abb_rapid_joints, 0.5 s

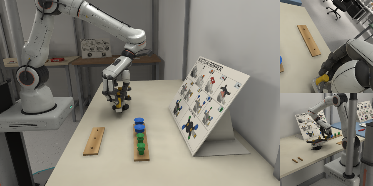R joints 3 17 102 -58 110 112, 486 -121 944, 1 -1 -100, -80 -59 0, 11, tips 20 50 176, 34 82 178, 8 82 176, -14 58 82, -30 59 74. Torso joints 455. Base. Camera 559 -977 1253, 3 95 -31, 100 -4 -2
MoveAbsJ [2.6,16.9,102.5,-58.3,110.2,111.6], vmax, fine, tool0;
g_MoveTo 10.7;
Set_thumb [19.8,50.0,175.9];
Set_index [34.0,82.3,177.6];
Set_middle [8.4,81.8,176.4];
Set_ring [-13.7,58.2,82.2];
Set_little [-30.5,58.7,74.3];
Set_torso [455.0];
Set_base [0.0,0.0,0.0];

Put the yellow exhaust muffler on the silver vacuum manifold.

MoveAbsJ [16.1,25.8,89.7,-39.2,126.0,143.3], vmax, fine, tool0;
g_MoveTo 0.0;
Set_thumb [23.3,63.8,171.7];
Set_index [32.6,75.6,175.4];
Set_middle [8.3,77.7,174.5];
Set_ring [-14.8,60.3,79.7];
Set_little [-30.2,59.0,73.2];
Set_base [0.0,-0.1,0.0];
